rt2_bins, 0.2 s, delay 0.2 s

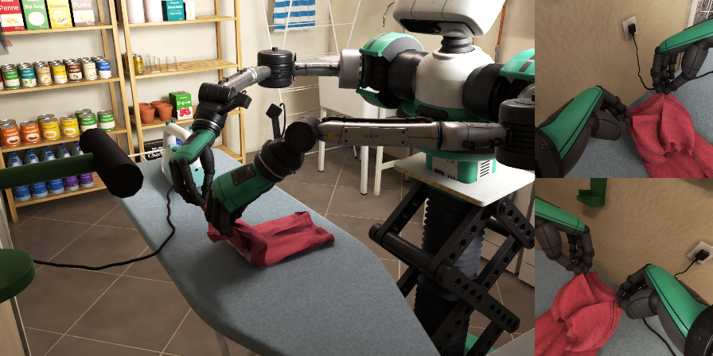R 650 -66 989, -3 35 -94, 97 24 6, 0, tips 16 43 122, 22 57 125, 5 55 124, -12 51 122, -28 53 109. L 645 46 990, -5 -34 -94, -97 25 -4, 0, tips 16 -45 122, 21 -58 125, 4 -54 124, -12 -52 121, -28 -54 109. Base. Camera 963 750 1388, -45 -80 -38, -87 50 -2

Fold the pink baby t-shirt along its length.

0 129 128 127 129 126 127 255 128 128 128 128 128 128 128 128 128 128 128 128 128 128 128 128 128 127 128 128 128 255 128 128 128 128 128 128 128 128 128 128 128 128 128 128 128 128 128 128
